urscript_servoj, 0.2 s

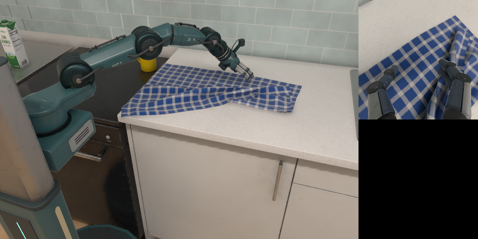R joints 15 31 70 35 0 34 82, 620 -475 110, 45 -47 -76, -64 -76 9, 76, tips 0 -46 122, 10 44 123, -10 44 123. Torso joints 694. Camera -503 -665 699, 75 31 -58, 36 -93 -4
servoj([0.2612, 0.5408, 1.2193, 0.6193, -0.0027, 0.5901, 1.4353])
rq_move(72)
set_thumb([0.000, -0.046, 0.122])
set_index([0.010, 0.044, 0.123])
set_middle([-0.010, 0.044, 0.123])
set_torso([0.694])

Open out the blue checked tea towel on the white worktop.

servoj([0.3136, 0.4635, 1.1750, 0.6132, -0.0304, 0.8027, 1.4807])
set_index([0.010, 0.045, 0.123])
set_middle([-0.010, 0.045, 0.123])
